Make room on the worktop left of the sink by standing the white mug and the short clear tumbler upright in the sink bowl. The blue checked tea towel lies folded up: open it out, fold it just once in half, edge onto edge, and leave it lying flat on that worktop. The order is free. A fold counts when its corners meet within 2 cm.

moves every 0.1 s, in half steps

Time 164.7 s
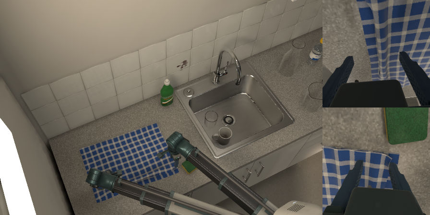C558 R516941437500600499538499407044e535878420 L451935405540590519462497592079e450878384

R501502498 L501502498
R501504498 L501502498
R503504500 L501504498
R502506501 L501504498
R502506501 L503504500
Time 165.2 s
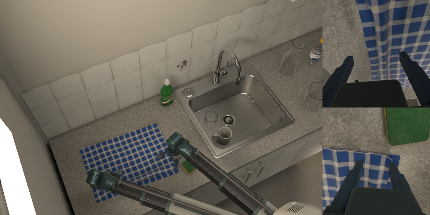C558 R516943437500600499538499407044e535880420 L451937404539590519462497592079e450880384

R501506498 L503506500
R501506498 L503506500
R501506498 L501506498
R501508498 L501506498
R501508498 L501506498
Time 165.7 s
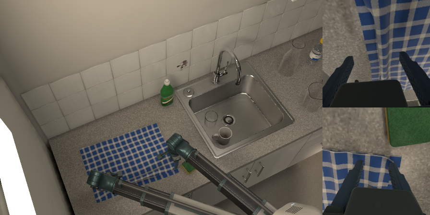C558 R516946437500600499538499407044e535883420 L451939404539590519462497592079e450883384

R503508500 L503506500
R503508500 L503506500
R503506500 L501506498
R501506498 L500506500
R501506498 L500506500
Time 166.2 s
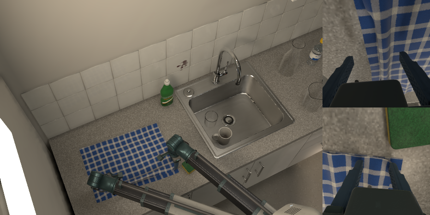C558 R516948437500600499538499407044e535885420 L451942404539590519462497592079e450885384

R501506498 L503504500
R500504500 L503504500
R500504500 L501504498
R503504500 L501502498
R503502500 L501502498
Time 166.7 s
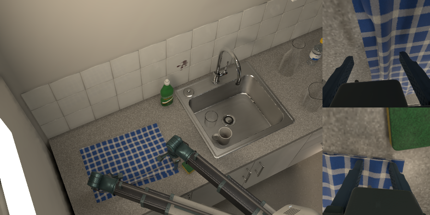C558 R516951437500600499538499407044e535888420 L451944404539590519462497592079e450888384

R503502500 L503500500
L503500500
R501500498
L500500500
hold
